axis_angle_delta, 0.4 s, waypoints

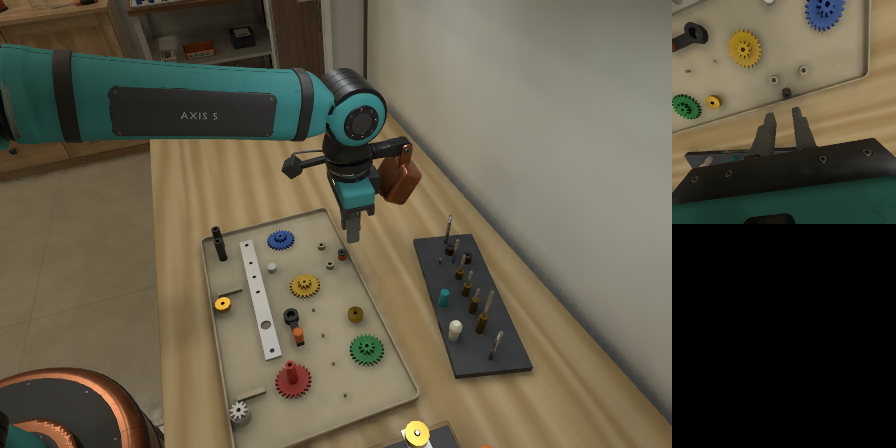R 771 148 879, 0 0 -100, -7 100 0, 24. Camera 673 -363 1381, 10 72 -69, 98 -18 -4

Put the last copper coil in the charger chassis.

position: -2.0 0.7 -6.1; rotation: 0.07 0.01 1.00 6.0
